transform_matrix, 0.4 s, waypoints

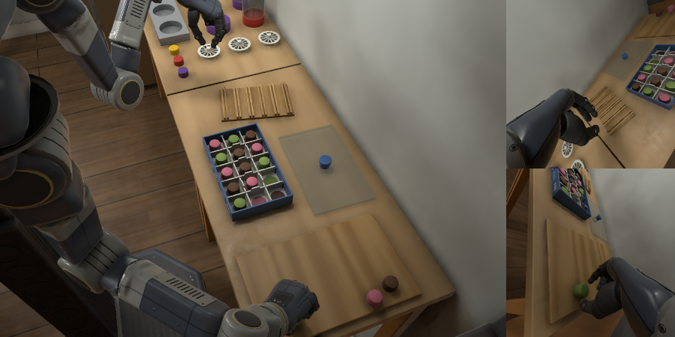R 400 -347 48, 29 -16 -94, 62 78 7, 20, tips 15 22 124, 15 71 126, 6 43 74, -9 40 66, -22 39 60. L 399 325 212, 0 0 -100, -94 33 0, 13, tips 15 -33 124, 24 -61 126, 6 -61 126, -10 -40 66, -22 -39 59. Base. Camera 249 -578 852, 18 59 -79, 96 -29 0
right matrix: -0.725 0.623 0.293 0.400 0.607 0.779 -0.155 -0.347 -0.325 0.065 -0.943 0.048; gripper: 0.020; thumb: 0.015 0.022 0.124; index: 0.015 0.071 0.126; middle: 0.006 0.043 0.074; ring: -0.009 0.040 0.066; little: -0.022 0.039 0.060
left matrix: -0.334 -0.942 -0.003 0.399 -0.942 0.334 -0.001 0.325 0.002 0.002 -1.000 0.212; gripper: 0.013; thumb: 0.015 -0.033 0.124; index: 0.024 -0.061 0.126; middle: 0.006 -0.061 0.126; ring: -0.010 -0.040 0.066; little: -0.022 -0.039 0.059
base: 0.000 0.000 0.000

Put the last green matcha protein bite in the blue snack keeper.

right matrix: -0.726 0.627 0.280 0.400 0.613 0.776 -0.149 -0.347 -0.311 0.064 -0.948 0.040; gripper: 0.021; index: 0.015 0.072 0.126
left matrix: -0.339 -0.941 -0.002 0.399 -0.941 0.339 0.004 0.325 -0.003 0.004 -1.000 0.211; index: 0.024 -0.060 0.126; middle: 0.006 -0.060 0.125
